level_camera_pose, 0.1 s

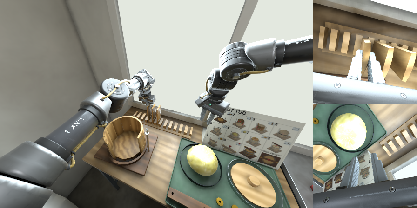R 235 368 344, 1 100 -1, -65 1 76, 25. L -57 513 622, 9 97 23, 92 0 -38, 12. Base. Camera 682, 0 62 79, 100 0 0
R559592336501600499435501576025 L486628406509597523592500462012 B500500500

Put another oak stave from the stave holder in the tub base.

L486627406509597524593501462000
